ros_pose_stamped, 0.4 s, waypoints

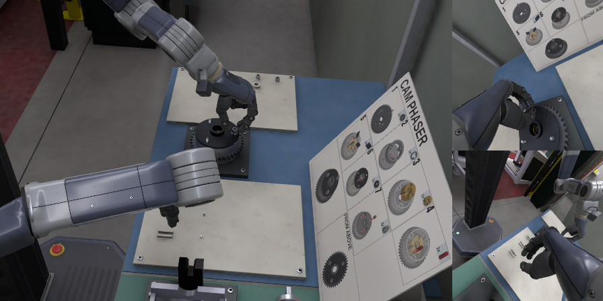R 388 -238 114, 1 0 -100, -34 94 0, 10, tips 15 35 125, 23 59 125, 6 60 125, -10 40 66, -21 39 60. L 487 53 78, 0 -1 -100, -97 -25 1, 12, tips 15 -33 124, 24 -60 125, 6 -60 125, -10 -40 66, -21 -39 60. Base. Camera 487 -793 802, -1 73 -69, 100 6 4
right_pose: {position: {x: 0.3876, y: -0.2379, z: 0.1136}, orientation: {x: -0.173, y: 0.985, z: 0.001, w: 0.003}}
right_gripper: {position: 0.0099}
right_thumb: {thumb_x: 0.0148, thumb_y: 0.0346, thumb_z: 0.1247}
right_index: {index_x: 0.0234, index_y: 0.0593, index_z: 0.1254}
right_middle: {middle_x: 0.0063, middle_y: 0.0598, middle_z: 0.1255}
right_ring: {ring_x: -0.0095, ring_y: 0.0401, ring_z: 0.0658}
right_little: {little_x: -0.0210, little_y: 0.0388, little_z: 0.0598}
left_pose: {position: {x: 0.4872, y: 0.0529, z: 0.0784}, orientation: {x: 0.791, y: -0.612, z: 0.002, w: 0.006}}
left_gripper: {position: 0.0120}
left_thumb: {thumb_x: 0.0151, thumb_y: -0.0334, thumb_z: 0.1242}
left_index: {index_x: 0.0242, index_y: -0.0604, index_z: 0.1251}
left_middle: {middle_x: 0.0060, middle_y: -0.0605, middle_z: 0.1248}
left_ring: {ring_x: -0.0098, ring_y: -0.0402, ring_z: 0.0658}
left_little: {little_x: -0.0214, little_y: -0.0391, little_z: 0.0597}
base: {forward: 0.0000, left: 0.0000, turn_left: 0.000}

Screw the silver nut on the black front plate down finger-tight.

right_pose: {position: {x: 0.3878, y: -0.2377, z: 0.1133}, orientation: {x: -0.173, y: 0.985, z: 0.001, w: 0.003}}
right_gripper: {position: 0.0105}
right_thumb: {thumb_x: 0.0150, thumb_y: 0.0353, thumb_z: 0.1247}
right_index: {index_x: 0.0244, index_y: 0.0594, index_z: 0.1254}
right_middle: {middle_x: 0.0064, middle_y: 0.0597, middle_z: 0.1255}
right_ring: {ring_x: -0.0096, ring_y: 0.0402, ring_z: 0.0653}
right_little: {little_x: -0.0208, little_y: 0.0387, little_z: 0.0599}
left_pose: {position: {x: 0.4873, y: 0.0509, z: 0.0704}, orientation: {x: 0.912, y: -0.410, z: -0.001, w: 0.001}}
left_gripper: {position: 0.0000}
left_thumb: {thumb_x: 0.0152, thumb_y: -0.0402, thumb_z: 0.1242}
left_index: {index_x: 0.0232, index_y: -0.0533, index_z: 0.1252}
left_middle: {middle_x: 0.0065, middle_y: -0.0544, middle_z: 0.1249}
left_ring: {ring_x: -0.0098, ring_y: -0.0401, ring_z: 0.0658}
left_little: {little_x: -0.0207, little_y: -0.0389, little_z: 0.0593}
base: {forward: 0.0000, left: 0.0003, turn_left: 0.000}
